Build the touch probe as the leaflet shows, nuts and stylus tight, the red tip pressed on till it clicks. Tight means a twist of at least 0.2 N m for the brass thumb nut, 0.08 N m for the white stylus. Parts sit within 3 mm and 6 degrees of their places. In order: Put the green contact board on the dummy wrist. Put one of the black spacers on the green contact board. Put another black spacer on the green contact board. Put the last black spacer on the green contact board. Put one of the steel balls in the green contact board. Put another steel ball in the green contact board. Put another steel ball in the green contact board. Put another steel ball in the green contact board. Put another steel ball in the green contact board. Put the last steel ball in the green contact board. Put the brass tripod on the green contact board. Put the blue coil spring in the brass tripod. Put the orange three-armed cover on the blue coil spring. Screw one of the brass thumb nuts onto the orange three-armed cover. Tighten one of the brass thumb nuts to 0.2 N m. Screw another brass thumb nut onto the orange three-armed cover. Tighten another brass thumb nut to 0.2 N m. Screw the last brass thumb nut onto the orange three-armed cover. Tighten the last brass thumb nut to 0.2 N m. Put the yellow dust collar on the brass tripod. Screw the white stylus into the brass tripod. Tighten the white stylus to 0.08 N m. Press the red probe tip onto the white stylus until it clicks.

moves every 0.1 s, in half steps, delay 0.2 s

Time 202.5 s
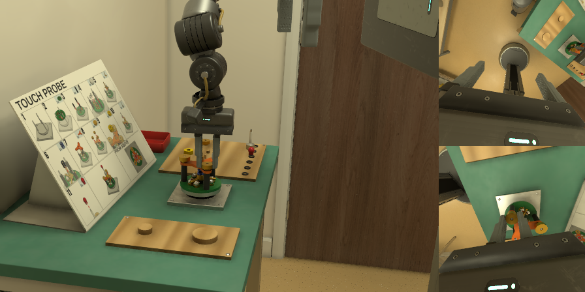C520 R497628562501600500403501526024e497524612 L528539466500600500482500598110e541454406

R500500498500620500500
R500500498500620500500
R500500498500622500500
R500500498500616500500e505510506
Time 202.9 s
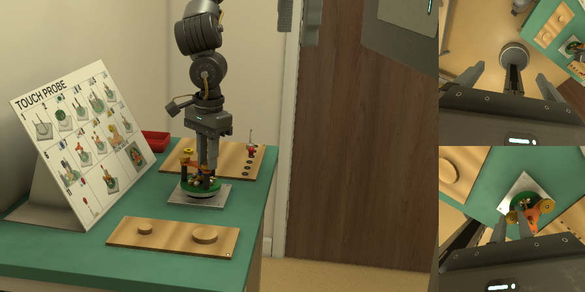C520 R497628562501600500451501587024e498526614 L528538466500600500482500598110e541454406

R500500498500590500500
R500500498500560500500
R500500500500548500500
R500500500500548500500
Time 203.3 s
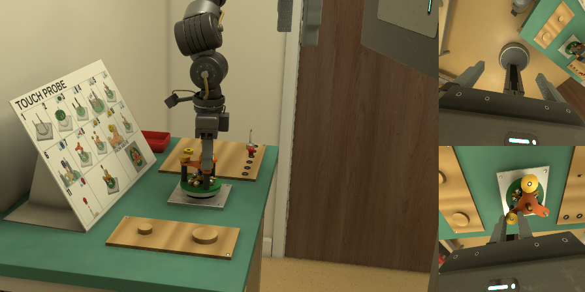C520 R497628562500600499517501599024e499528615 L528538466500600500482500598110e541454406

R500500500500552500500
R500500500500552500500
R500500500500552500500
R500500500500552500500
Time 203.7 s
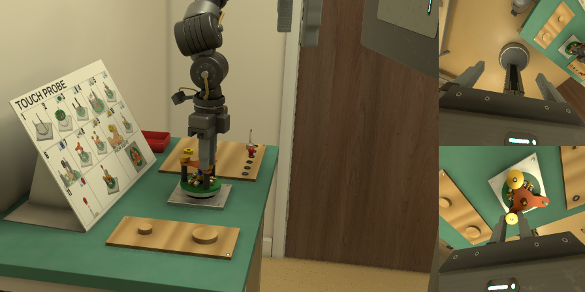C520 R497628562500600499547501588024e500530616 L528539466500600500482500598110e541454406

R500500500500552500500
R500500500500552500500
R500500500500554500500
R500500500500552500500e500500498
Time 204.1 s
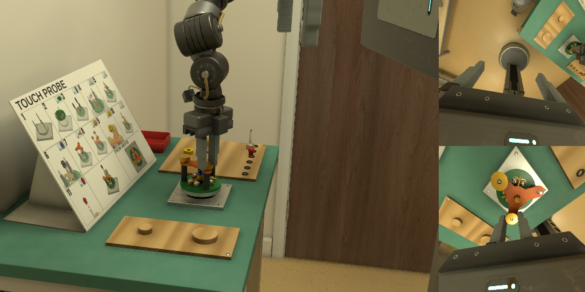C520 R497628562499600499574501567024e501531616 L528539466500600500482500598110e541454406

R500500500500552500500
R500500500500552498500
R500500500500554498500
R500500500500552500500
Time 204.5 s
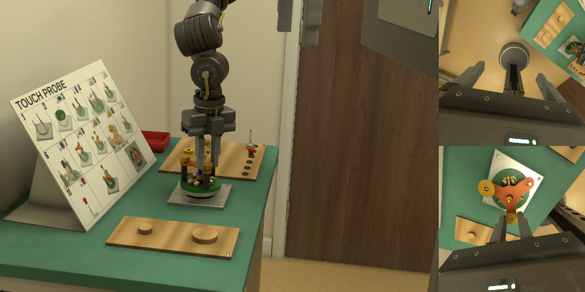C520 R497628562499600500594501533024e501532616 L528539466500600500482500598110e541454406

R500500500500552500500
R500500500500552500500
R500500500500554500500
R500500500500552498500
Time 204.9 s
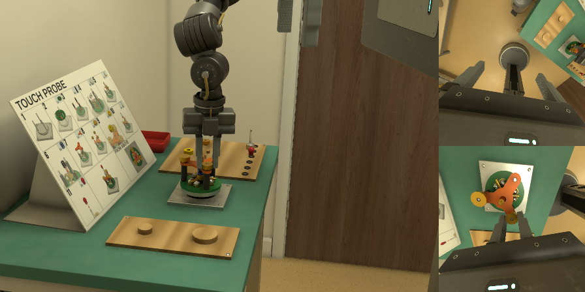C520 R496628562499600500600501504024e501533617 L528539466500600500482500598110e541454406

R500500500500540498500
R500500500500528500500
R500500500500500500500
hold
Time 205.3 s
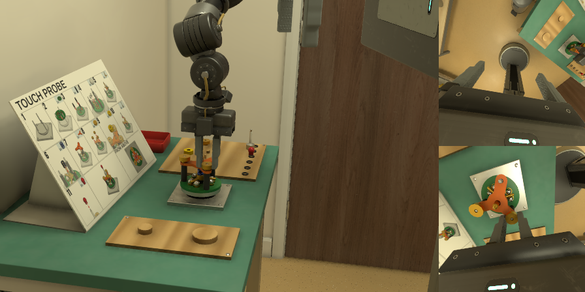C520 R496628562499600500597501474024e502534617 L528539466500600500482500598110e541454406

R500500500500490500500
hold
hold
R500500500500506500500
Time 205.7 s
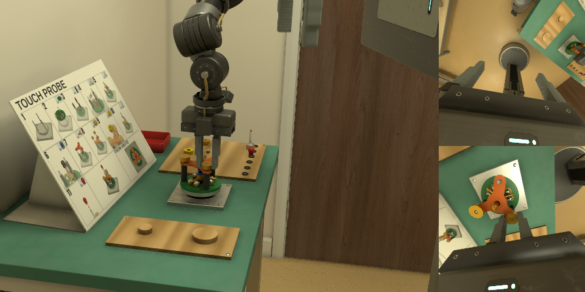C520 R496628562499600500597501475024e502534617 L528539466500600500482500598110e541454406

R500500500500514500500
R500500500500520500500
R500500500500522500500
R500500500500516500500
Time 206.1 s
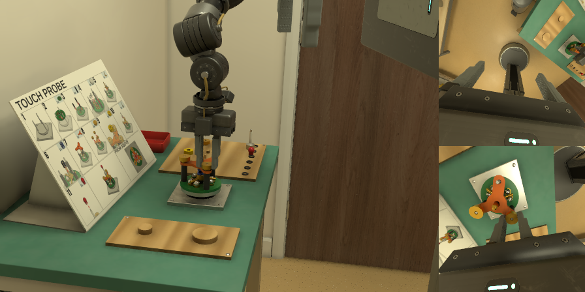C520 R496628562499600500595500470024e502534617 L528539466500600500482500598110e541454406

hold
hold
R500500500500502500510
hold
hold
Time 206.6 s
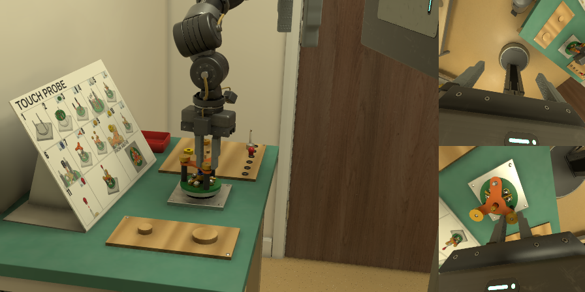C520 R496628562500600500593500464024e502535617 L528539466500600500482500598110e541454406

R500500500500502500500
hold
hold
R500474500e494478501
R500448502e486444503
